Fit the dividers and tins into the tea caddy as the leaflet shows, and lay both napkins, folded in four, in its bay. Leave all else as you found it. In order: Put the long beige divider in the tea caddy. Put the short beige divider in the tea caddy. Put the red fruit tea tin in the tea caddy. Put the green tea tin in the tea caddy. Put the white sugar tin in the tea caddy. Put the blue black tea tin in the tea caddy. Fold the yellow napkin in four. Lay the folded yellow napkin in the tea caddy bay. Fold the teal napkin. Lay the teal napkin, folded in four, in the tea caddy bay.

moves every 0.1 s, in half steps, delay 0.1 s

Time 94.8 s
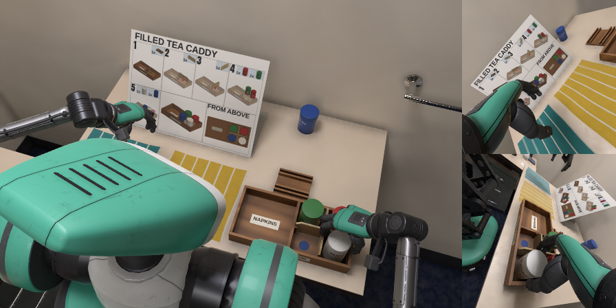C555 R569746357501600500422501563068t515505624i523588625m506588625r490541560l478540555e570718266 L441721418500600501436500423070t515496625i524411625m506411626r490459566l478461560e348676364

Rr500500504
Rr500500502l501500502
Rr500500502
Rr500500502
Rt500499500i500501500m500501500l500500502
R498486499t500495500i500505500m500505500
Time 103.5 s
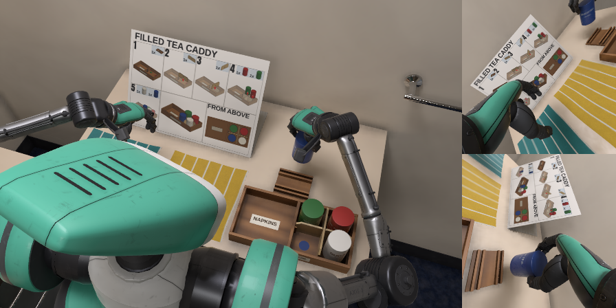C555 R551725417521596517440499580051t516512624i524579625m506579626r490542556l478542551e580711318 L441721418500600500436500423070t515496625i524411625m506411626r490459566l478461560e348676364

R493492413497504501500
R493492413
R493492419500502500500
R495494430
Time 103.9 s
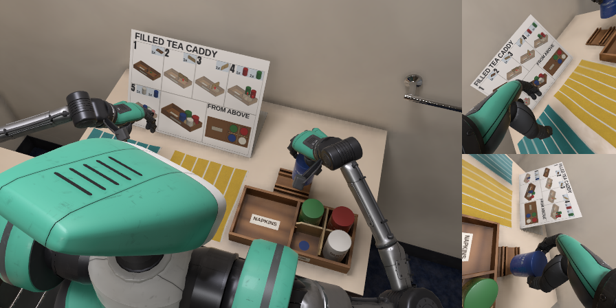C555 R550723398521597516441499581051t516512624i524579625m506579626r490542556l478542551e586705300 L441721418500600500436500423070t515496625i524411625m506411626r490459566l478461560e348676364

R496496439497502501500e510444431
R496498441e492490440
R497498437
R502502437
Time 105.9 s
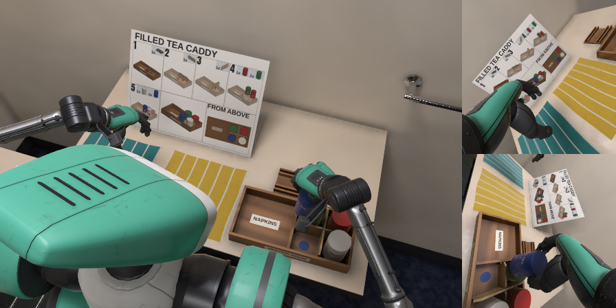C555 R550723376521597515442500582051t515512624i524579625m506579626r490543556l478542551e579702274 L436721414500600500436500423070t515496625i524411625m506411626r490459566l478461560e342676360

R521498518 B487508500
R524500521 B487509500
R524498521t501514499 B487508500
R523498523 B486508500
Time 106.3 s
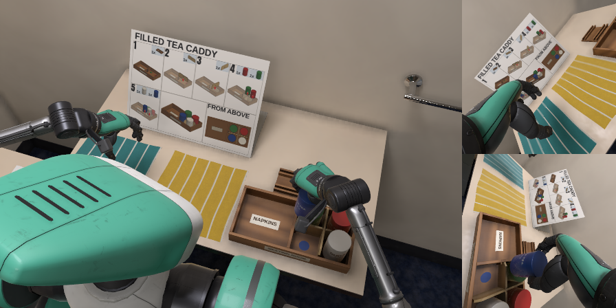C555 R549723376521597515442500582051t515512624i524579625m506579626r490543556l478542551e576698273 L431721410500600501436500423070t515496625i524411625m506411626r490459566l478461560e338676355

R526500522 B485509500
R524498521 B486509500
R522496521 B486509500
R523498523 B486508500
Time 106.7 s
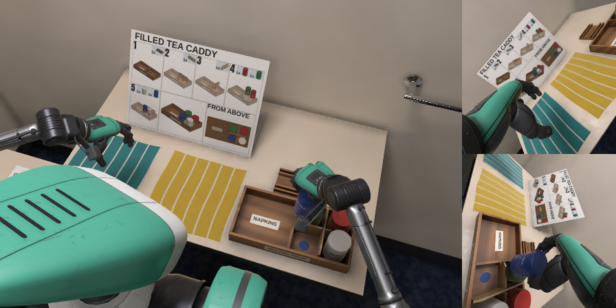C555 R549723376521597515442500582051t515512624i524579625m506579626r490543556l478542551e573694271 L426721405500600501436501423070t515496625i524411625m506411626r490459566l478461560e332676351

R522500521 B487508500
R523498519 B488508500
R521498518 B488507500
R517498517 B489506500
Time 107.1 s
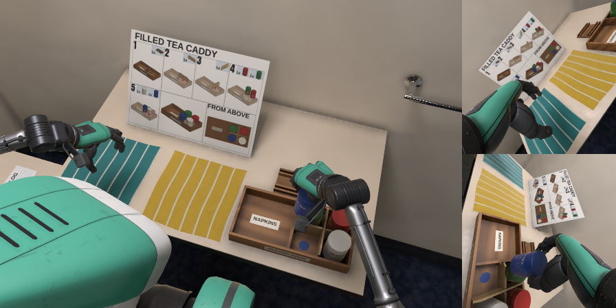C555 R549723376521597515442500582051t515512624i524579625m506579626r490543556l478542551e569693270 L421721401500600501436500423070t515496625i524411625m506411626r490459566l478461560e327676346

R516500514 B491506500
R514500514 B492506500
R510500512t502515498 B493504500
R510498508 B495503500
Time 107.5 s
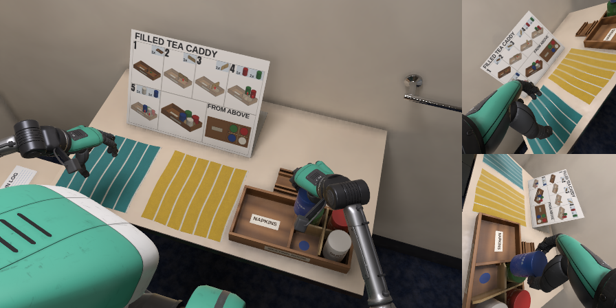C555 R549723376521597515442500582051t515512624i524579625m506579626r490543556l478542551e565696270 L418721398500600501436500423070t515496625i524411625m506411626r490459566l478461560e324676344

R509498505 B496502500
B497502500
hold
hold
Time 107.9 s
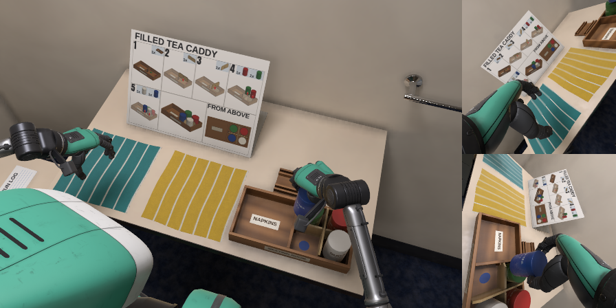C555 R549723376521597515442500582051t516513624i524579625m506579626r490543556l478542551e564696270 L416721397500600501436500423070t515496625i524411625m506411626r490459566l478461560e323676343

hold
hold
hold
Rt500514498
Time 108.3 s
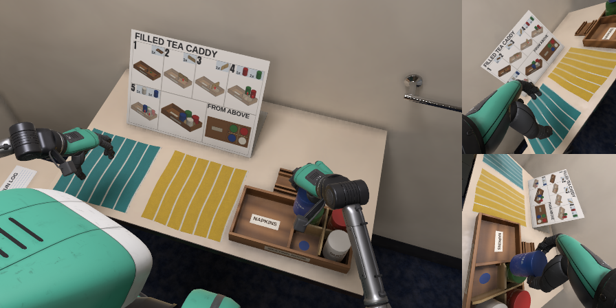C555 R549723376521597515442500582051t516513624i524579625m506579626r490543556l478542551e564696270 L416721397500600501436500423070t515496625i524411625m506411626r490459566l478461560e323676343

hold
hold
R503498486
R504498472
R505500463
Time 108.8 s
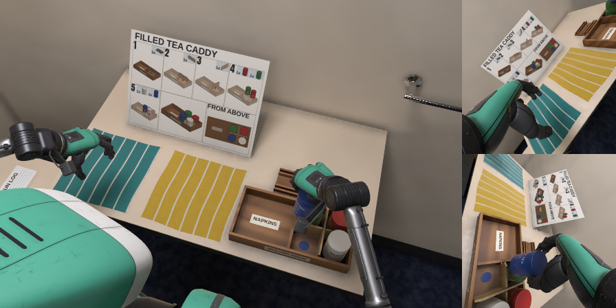C555 R549723373521597515443500582051t516512624i524579625m506579626r490543556l478542551e565693267 L417721397500600500436500423070t515496625i524411625m506411626r490459566l478461560e323676343

R503502461
R503502461500502500500
R503502461
R504508465
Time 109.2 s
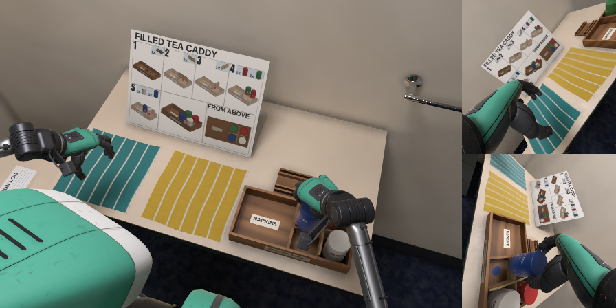C555 R550723366521597516443499582051t516512624i524579625m506579626r490543556l478542551e563694260 L416721397500600500436500423070t515496625i524411625m506411626r490459566l478461560e323676343

R502514471
R500510483498500499500
hold
hold
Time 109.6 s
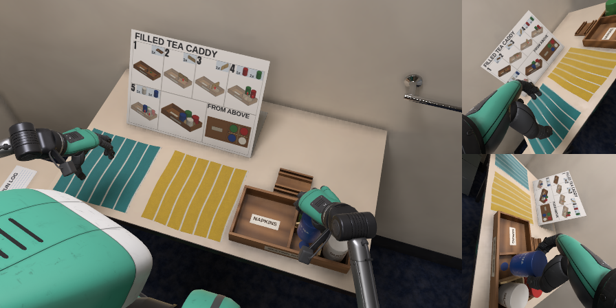C555 R550725361521597515443499582051t516512624i524579625m506579626r490543556l478542551e559702256 L416721397500600501436500423070t515496625i524411625m506411626r490459566l478461560e323676343

hold
R500502500
R500506500
R500510500
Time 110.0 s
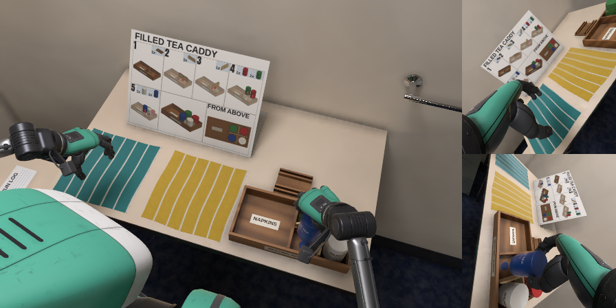C555 R550726361521597515443500582051t516512624i524579625m506579626r490543556l478542551e559702256 L416721397500600501436500423070t515496625i524411625m506411626r490459566l478461560e323676343

R500510500
R500510500
R498510499t499514499m500493498
R499510497
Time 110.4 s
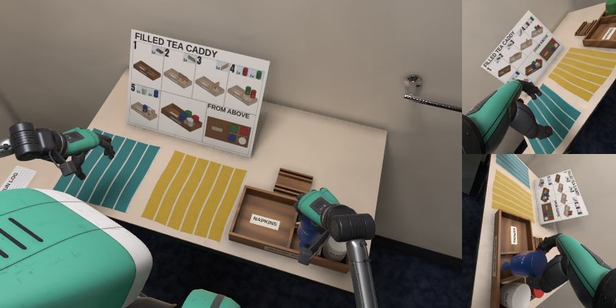C555 R551728361521597515443500582051t516512624i524579625m506579626r490543556l478542551e559703256 L416721397500600501436500423070t515496625i524411625m506411626r490459566l478461560e323676343

R499510497
R501512498
R500512500
R500510500
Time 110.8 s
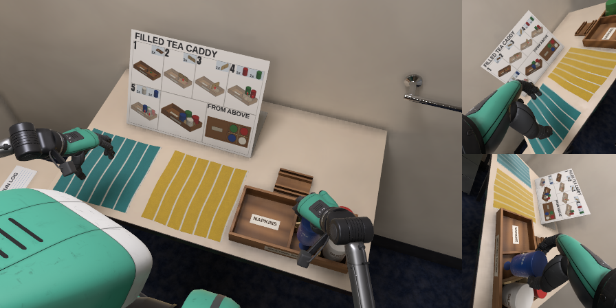C555 R550731361521597515443500582051t515512624i524579625m506579625r490543556l478542551e558705255 L416721397500600501436500423070t515496625i524411625m506411626r490459566l478461560e323676343

R500510500
R500510500
R499510502
R499510502
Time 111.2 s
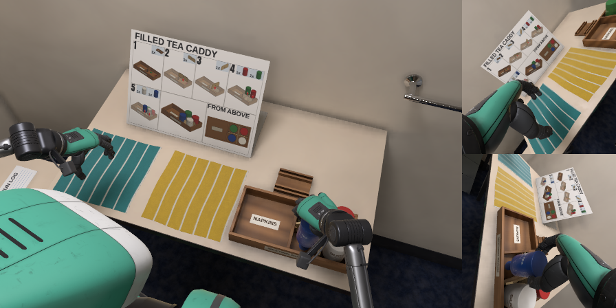C555 R550733361521597515443500582051t515512624i524579625m506579625r490543556l478542551e557705255 L416721397500600501436500423070t515496625i524411625m506411626r490459566l478461560e323676343

R499510502
R500510500
R500510500
R500510500t501515498
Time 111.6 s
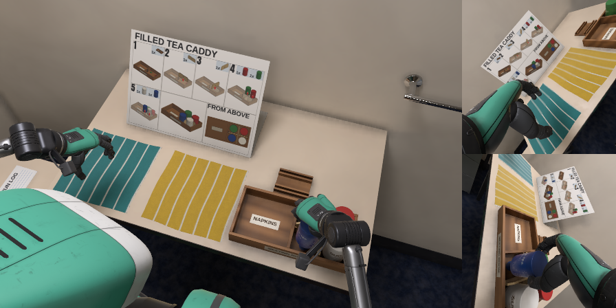C555 R550736361521597515443500582051t515512624i524579625m506579625r490543556l478542551e557706254 L416721397500600501436500423070t515496625i524411625m506411626r490459566l478461560e323676343

R500510500
R500510500
R500510500
R498510499
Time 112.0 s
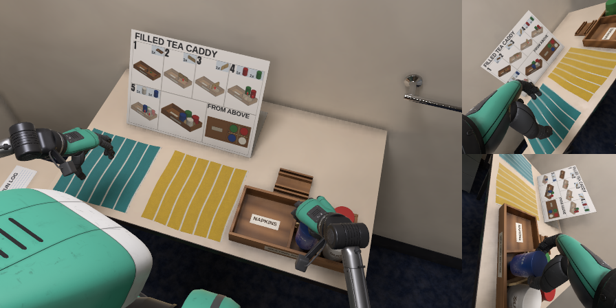C555 R550738362521597515443500582051t515512624i524579625m506579625r490543556l478542551e557706254 L416721397500600501436500423070t515496625i524411625m506411626r490459566l478461560e323676343

R498510499
R500512500
R500512500
R498512499
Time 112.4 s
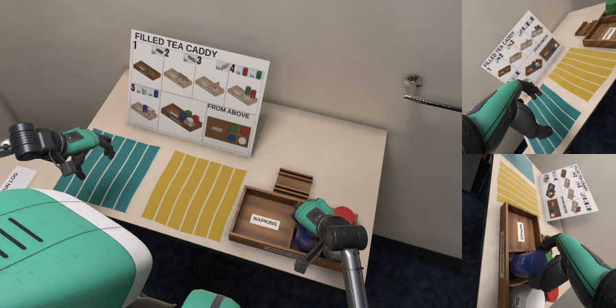C555 R550741362521597515443500582051t515512624i524579625m506579625r490543556l478542551e556707254 L416721397500600501436500423070t515496625i524411625m506411626r490459566l478461560e323676343

R498510499t502514498
R501510498
R501510498
R500508500
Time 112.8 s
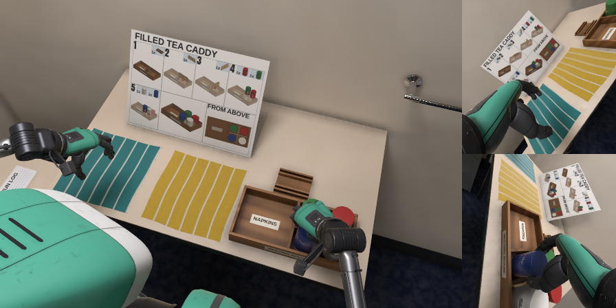C555 R550744361521597515443500582051t516512624i524579625m506578625r490543556l478542551e555708253 L416721397500600501436500423070t515496625i524411625m506411626r490459566l478461560e323676343

R500504500
hold
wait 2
R500500500t500514499
R500504500
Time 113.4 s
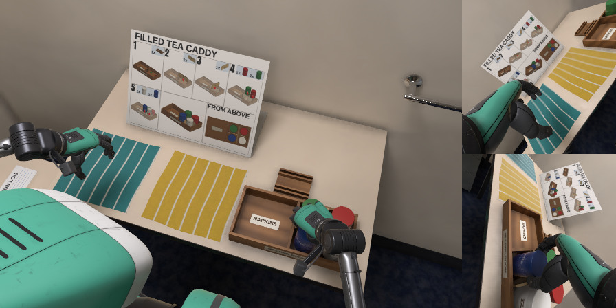C555 R550744361521597515443500582051t516512624i524579625m506578625r490543556l478542551e555708253 L416721397500600501436500423070t515496625i524411625m506411626r490459566l478461560e323676343

R499508497
R499508497
R500508500
R500508500
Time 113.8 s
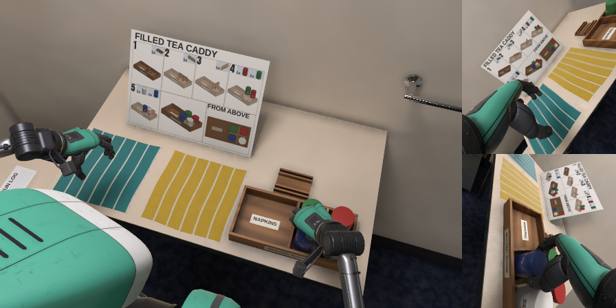C555 R550746361521597515443500582051t516512624i524579625m506578625r490543556l478542551e555709253 L416721397500600501436500423070t515496625i524411625m506411626r490459566l478461560e323676343

R498508499
R499508497
R500498500
hold
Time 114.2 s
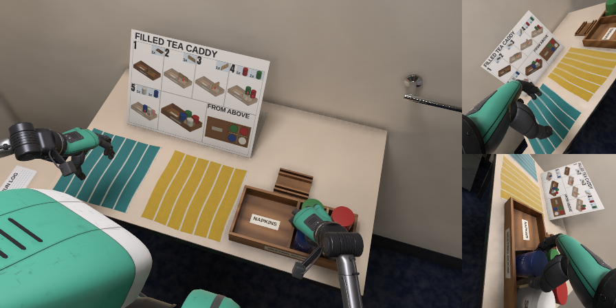C555 R550747361521597515443500582051t516512624i524579625m506578625r490543556l478542551e555709253 L416721397500600501436500423070t515496625i524411625m506411626r490459566l478461560e323676343

hold
hold
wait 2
R500500500t500513499i500494500m500494499
Rt500506500i500497500m500497500
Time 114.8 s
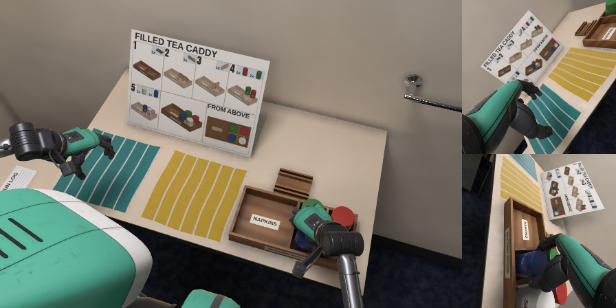C555 R550747361521597515443500582051t516512624i524579625m506578625r490543556l478542551e555709253 L416721397500600501436500423070t515496625i524411625m506411626r490459566l478461560e323676343

Rt500499500i499500500m500501500
Rt500499500i500501500
Rt500499500i500502500m500502500
Rt500498500i500502500m500502500
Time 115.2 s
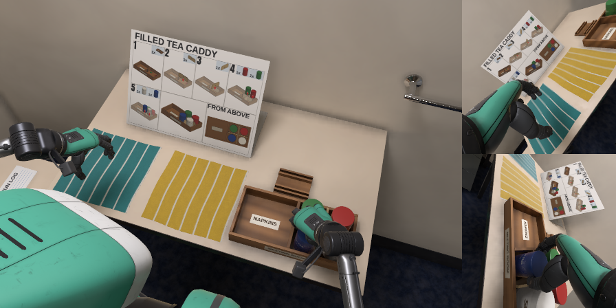C555 R550747361521597515443500582054t516510625i523580626m506580625r490543556l478542551e555709253 L416721397500600501436500423070t515496625i524411625m506411626r490459566l478461560e323676343

Rt500496500i500504500m500504500
Rt500496500i500506500m500506500r500500503l501498502
Rr500499504l500499503
Rm500503500r500498507l500498506
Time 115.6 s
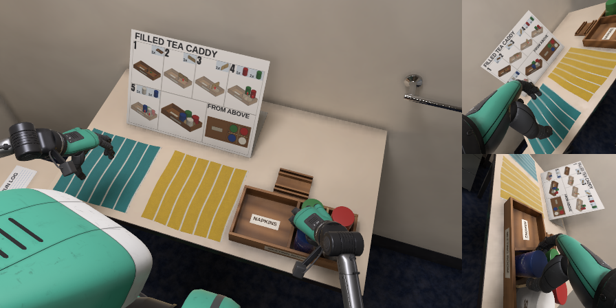C555 R550747361521597515443500582062t516507625i524585626m507584625r490543557l478541552e555709253 L416721397500600501436500423070t515496625i524411625m506411626r490459566l478461560e323676343

Rr500499504
Rr500501503l500500503
Rr500500502l501500502
Rr500500502
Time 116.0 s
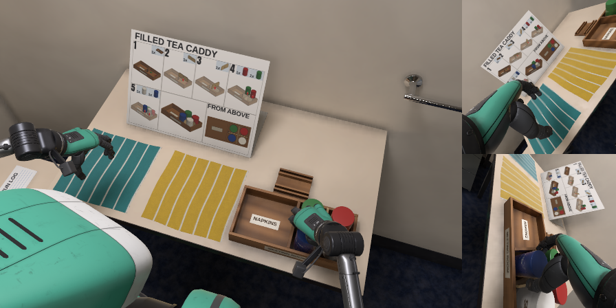C555 R550747361521597515443500582066t515506625i524587626m507587625r490542564l478540558e555709253 L416721397500600501436500423070t515496625i524411625m506411626r490459566l478461560e323676343

hold
Rr500499501l500500501
R501490498r500499501
R501478498
R500468500r500500501
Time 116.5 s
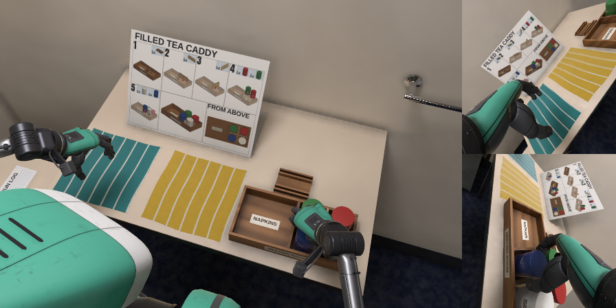C555 R550746361521597515443500582066t515506625i524587626m507587625r490540565l479539559e555709253 L416721397500600501436500423070t515496625i524411625m506411626r490459566l478461560e323676343

R499460502
R497460501
R498464499
R501478498
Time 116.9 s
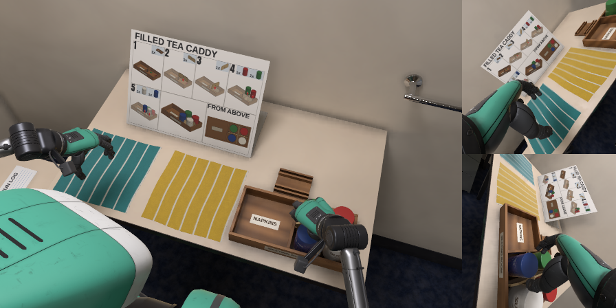C555 R550737361521597515443500582066t515506625i524587626m507587625r490540566l479539560e556706254 L416721397500600501436500423070t515496625i524411625m506411626r490459566l478461560e323676343

R500490500
hold
R500500500
hold
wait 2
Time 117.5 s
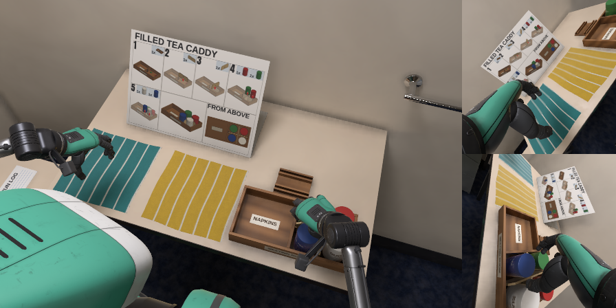C555 R550736361521597515443500582066t515506625i524587626m507587625r490540566l479539560e557706254 L416721397500600501436500423070t515496625i524411625m506411626r490459566l478461560e323676343

R501500498
hold
hold
R486498510499506502500t500501500m500499500 L510506508i500501500m500501500
R472494520497512503500t500506500i500494500m500493500 L519512518500502500500t500495500i500507500m500507500
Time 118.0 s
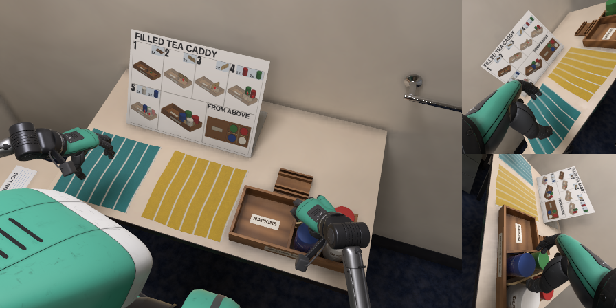C555 R549736362521597514444500583066t515506625i524587626m507587625r490540566l479539560e557706255 L417722398500600501437501423070t515496625i524411625m506411626r490459566l478461560e324676344

R459492530497514503500t500512500i500489500m500488500 L527518525t500489500i500512500m500512500
R449492535498516506500t499511500i500489500m500488500 L532522529500504500500t500489500i500512500m500512500
R446492538497520508500t499510500i500489500m500495500 L538522531500504500500t500490500i500512500m500512500
R445492542497522509500t500504500i500494500m500495500 L541522534500504500500t500491500i500505500m500506500
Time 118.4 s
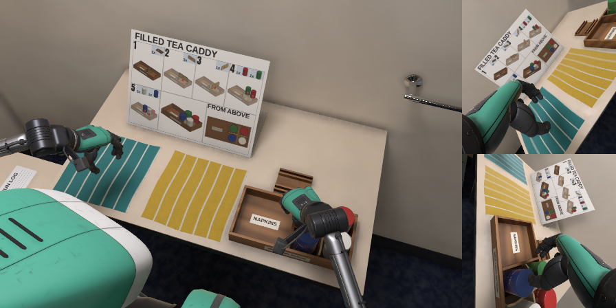C555 R539735368519598509455501589041t515518625i524574626m507574625r490540566l479539560e562700263 L424726404500600500435500424043t515484625i524426626m506426626r490459566l478461560e329678352

R442496549497522509500t500503500i500496500m500496500 L544526537t500501500m500501500
R438500554498522510500t500499500m500499500 L548530539500502500500t500496499i499504499m500504499r500500499l500500499
R435502564498524510500t500505499i500497499m500498499r500500499l500500499 L553530541500498500500t500498500i500502500m500502500r500501500
R436504571498524510500t500502500i500500499m500499500r500499500l501500500 L558528540501494498500t500498500i500501500m500501500
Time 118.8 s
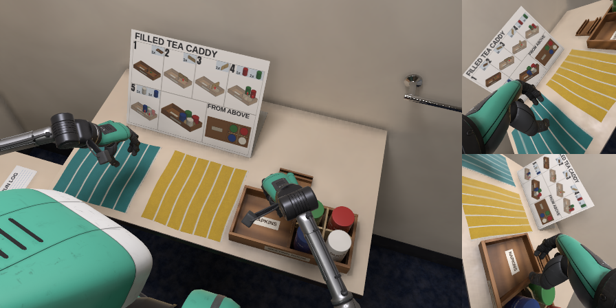C555 R528734378514599504469500595036t515520625i524570626m507572625r490540566l479539560e560707275 L433731411499600499433499425035t515480624i524430625m506430625r490459565l478461559e336681360

R440508578500524511500t500503500i500499500m500498500r500500499 L562528541503490499500t500494499i500502500m500502499r500500499
R445512582500524511500t501506499i500498500m500497499r500500498l500500498 L562528539503488499500t500498500i500501500m500500499r500499500l501500500e565514545
R452516580498524510500t500501500i500501500m500501500r500500501l499500500 L561530537502486501500i500499500m500499500r500500501
R460520575498524510500t500499500i500502500m500501500r500500501l500500501 L557530536502488501500r500500501
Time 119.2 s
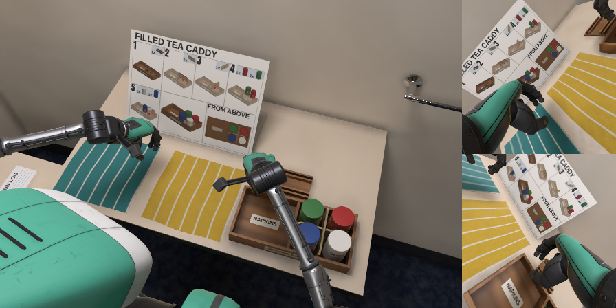C555 R515736394506600501486500599027t515526624i524568625m506569625r490540565l479539558e551718296 L446738419500600499439499421030t515476624i524431625m506431624r490460565l479461559e348686370

R471522564501522509500 L550534531501488498500i500499500
R478524556502520507500 L545534529501488498500
R483536547501514503500t500499500 L537538526503490499500
R486550540502510501500 L532544522502492501500
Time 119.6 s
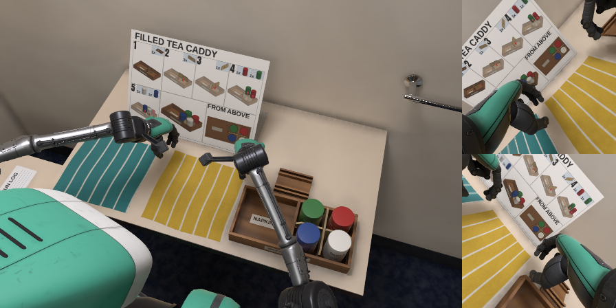C555 R508743409500600499503501600032t515524624i524570625m507570625r490540566l479539560e539722311 L457746427500600499447499415032t515477625i524430625m506430625r490460566l479461559e364691377

R490558533502508501500 L525546520502494501500
R492560527500508500500 L519546518501494498500
R498556518500506500500 L512540515
R500548513503504499500 L509532510502496501500e518508502
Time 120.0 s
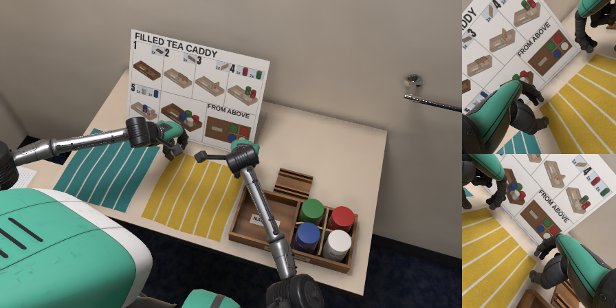C555 R506755415500600499508501600032t515523624i524570625m507570625r490540566l479539560e534725314 L462756431500600499450499413032t515477625i524430625m506430625r490460566l479461559e370696378

R502530505 L505518504
R502510501500502500500 L504504501
hold
R500498500
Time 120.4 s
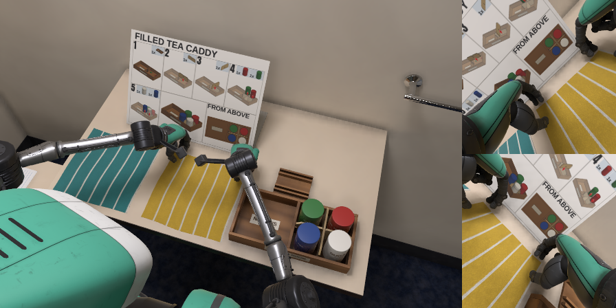C555 R506759416500600499510501600032t515523624i524570625m507570625r490540566l479539560e533726313 L462758431499600500451500413032t515477625i524430625m506430625r490460566l479461559e372696378

L498500499
hold
hold
R501504498 L501502498
R501508498 L501508496
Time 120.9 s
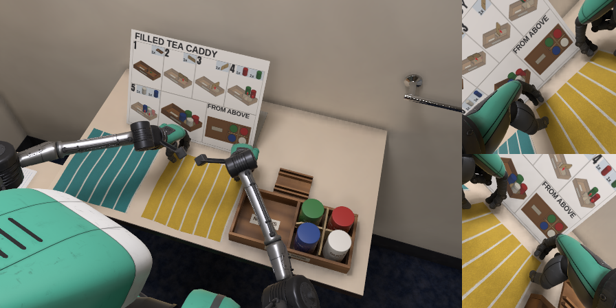C555 R507759416500600499510501600032t515523624i524570625m507570625r490540566l479539560e533726313 L462759431499600500451500413032t515477625i524430625m506430625r490460566l479461559e372696378

R501512498 L501512496
R499516496 L501514498
R499514496 L499514497
R501510498 L499512497
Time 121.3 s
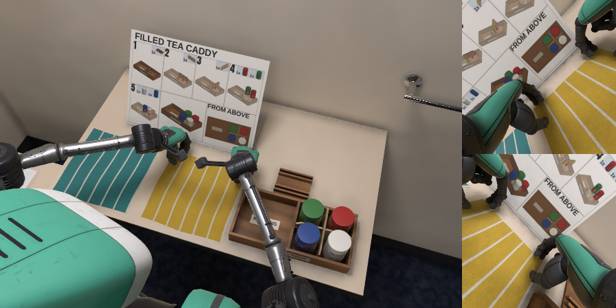C555 R507762415500600499510501600032t515523624i524570625m507570625r490540566l479539560e533727312 L462762431499600500451500413032t515477625i524430625m506430625r490460566l479461559e372697378

R502504501
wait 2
L500500500
R500500500 L500502500
R500504500 L500504500
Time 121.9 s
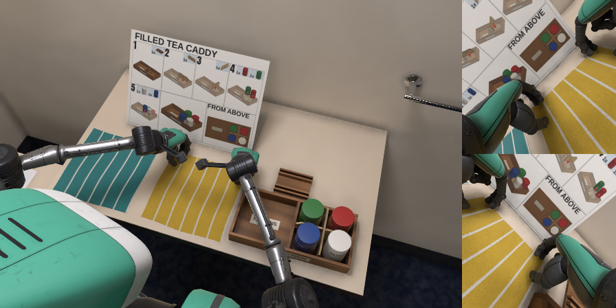C555 R507763415500600499510501600032t515523624i524570625m507570625r490540566l479539560e533727312 L462763431499600500451500413032t515477625i524430625m506430625r490460566l479461559e372698378

R500506500 L500504500
R500506500 L500504500
R500506500 L500506500
hold
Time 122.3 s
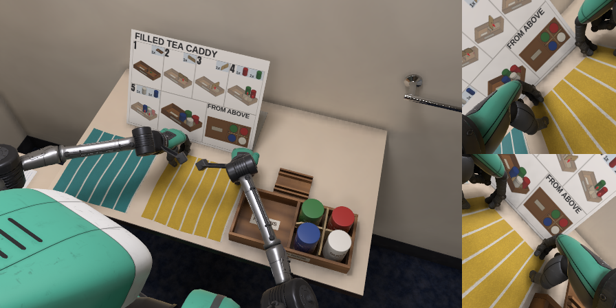C555 R507763416500600500510500600032t515523624i524570625m507570625r490540566l479539560e533727312 L462763431499600500451500413032t515477625i524430625m506430625r490460566l479461559e372698378

R500508500 L500508500
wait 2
Rt500504500i500496500m500496500 L498506499t500495500i500504500m500504500
R500506500
Rt500504500i500496500m500496500 Lt500495500i500504500m500504500
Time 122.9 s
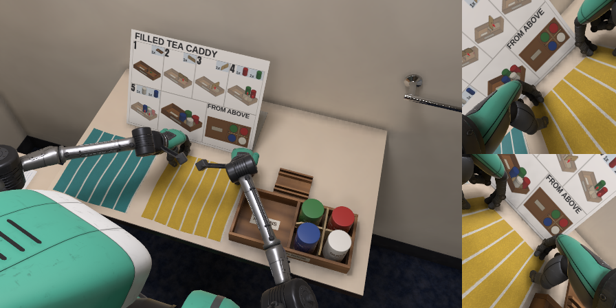C555 R507763416500600500509500600027t515525624i524567625m506567625r490540566l479539560e532727312 L462763430500600500451500413027t515475625i524433625m506432625r490460566l479461559e372698378

Rt500504500i500496500m500496500 Lt500494500i500504500m500504500
Ri500496500m500496500 Li500504500m500504500
Rt500503500i500496500m500496500 Lt500494499i500504500m500505500
Rt500504500i500496500m500496500 Lt500494499i500505500m500505500
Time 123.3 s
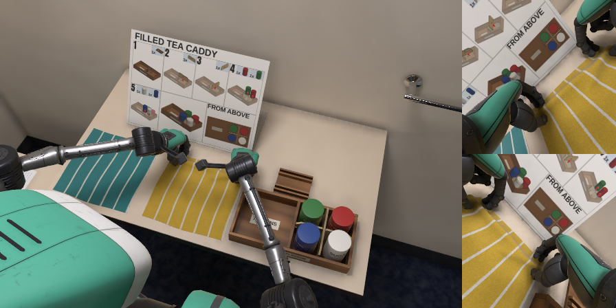C555 R507763416500600500509500600019t515529624i524563625m506562625r490540566l479539560e532727312 L462763430500600500451500413018t515471625i524437625m506438625r490460566l479461559e372698378

R503508499i500496500m500496500 Lt500494500i500505500m500505500
Rt501504500i500496500m500496500 Li500505500m500505500
Rt501504500i500496500m500496500 Lt500496500i500505500m500505500
Ri500496500m500496500 Lt501495500i500505500m500505500
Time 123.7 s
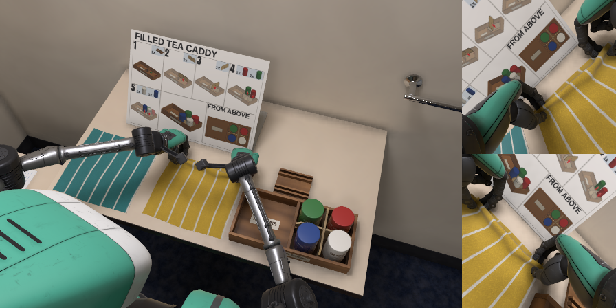C555 R507763416500600500509500600011t515533624i524559625m507558625r490540566l479539560e532727312 L462763430500600500451500413008t514466625i524443625m506443625r490460566l479461559e372698378

R502506501t500503500i500496500m500496500 L499508502t501494500i500505500m500505500
Rt500503500i500495500m500496500 Lt500494500i500506500m500505500
R500508500t500504500i500495500m500496500 Lt500493500i499506500m500505500
Rt500504500i500495500m500495500 L497508501t500491499i499506498m500506499
